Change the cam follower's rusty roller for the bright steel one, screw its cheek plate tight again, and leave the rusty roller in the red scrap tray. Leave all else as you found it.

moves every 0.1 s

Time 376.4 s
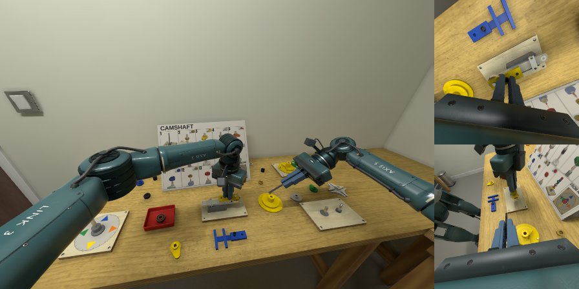C527 R557592348419558487485501599004e617568282 L510610351500600501415499553009e445552312

L500500500500500500508
hold
hold
hold
hold
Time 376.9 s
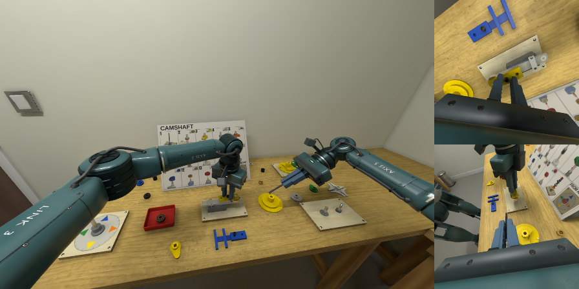C527 R557592348419558487485501599004e617568282 L510610351500600501415499553017e445552312

L500500500500494500500
L500500500500473500500
L500500500500452500500
L500500500500443500500
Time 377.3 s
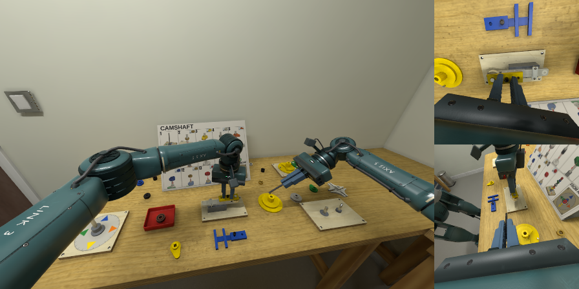C527 R557592348419558487485501599004e617568282 L510610351499600501400499505017e446552312

L500500500500441500500
L500500500500441500500
L500500500500442500500
L500500500500441500500
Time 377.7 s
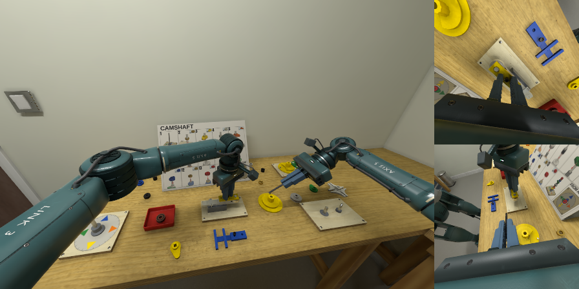C527 R557592348419558487485501599004e617568282 L510610351499600500434499425017e446552312

L500500499500441500500
L500500499500441500500
L500500500500441500500
L500500500500441500500
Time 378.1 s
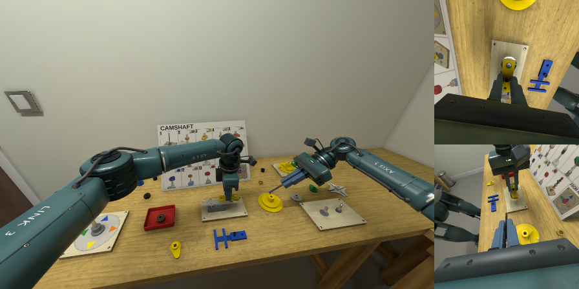C527 R557592348419558487485501599004e617568282 L510610351499600499517499401017e446552312

L500500500500441500500
L500500500500441500500
L500500500500447500500
L500500500500469500500
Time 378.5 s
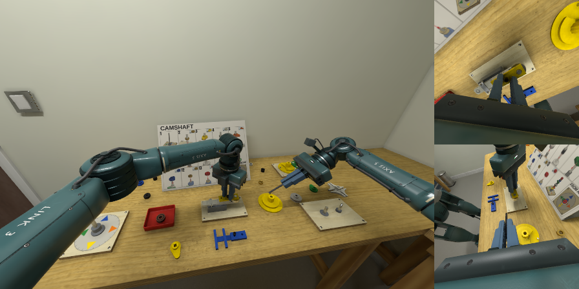C527 R557592348419558487485501599004e617568282 L510610351500600499583499444017e446552312

L500500500500490500500
hold
hold
hold
L500500500500501500496
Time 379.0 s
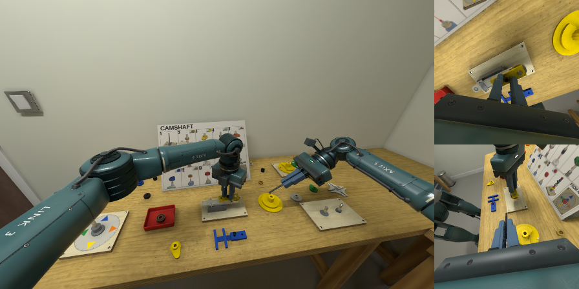C527 R557592348419558487485501599004e617568282 L510610351500600499585499447016e446552312

hold
L500500500500500500497
hold
L500500500500500500497
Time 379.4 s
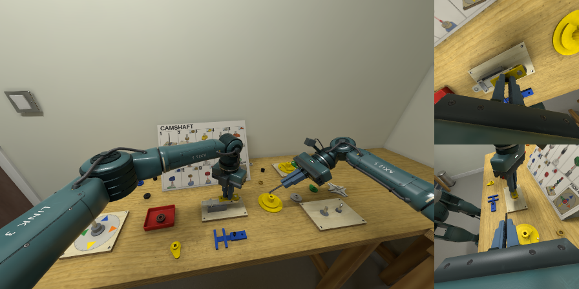C527 R557592348419558487485501599004e617568282 L510610351500600499585499447009e446552312

hold
hold
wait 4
L500500500500504500500
L500500500500518500500
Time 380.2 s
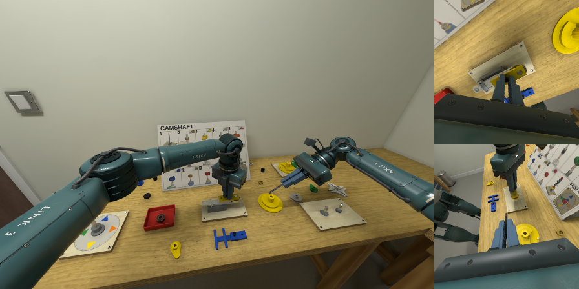C527 R557592348419558487485501599004e617568282 L510610351500600499582499442009e446552312

L500500500500532500500
L500500500500538500500
L500500500500538500500
L500500500500539500500
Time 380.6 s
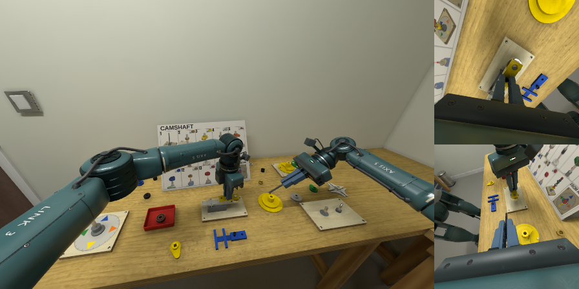C527 R557592348419558487485501599004e617568282 L510610351500600499538499407009e446552312

L500500500500539500500
L500500500500539500500
L500500500500539500500
L500500500500491500500
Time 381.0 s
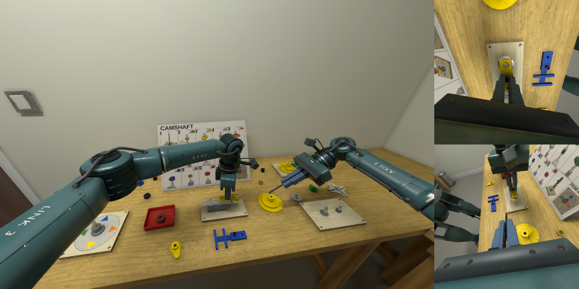C527 R557592348419558487485501599004e617568282 L510610351499600499488499401009e446552312

hold
hold
hold
hold
L500500500500500500508
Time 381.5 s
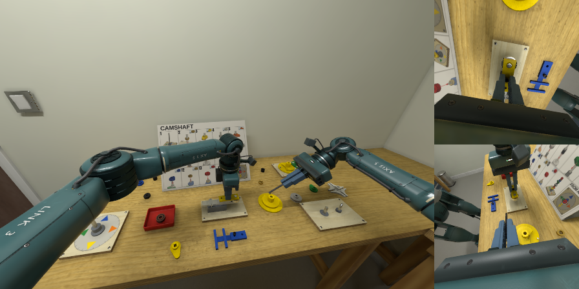C527 R557592348419558487485501599004e617568282 L510610351499600499509499400009e446552312

hold
hold
hold
hold
L500500500500495500500
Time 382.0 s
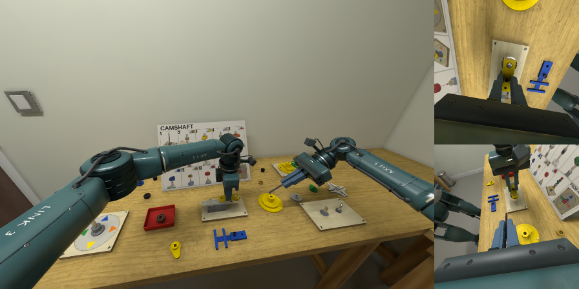C527 R557592348419558487485501599004e617568282 L510610351499600499510499400017e446552312

L500500500500475500500
L500500500500455500500
L500500500500446500500
L500500500500445500500
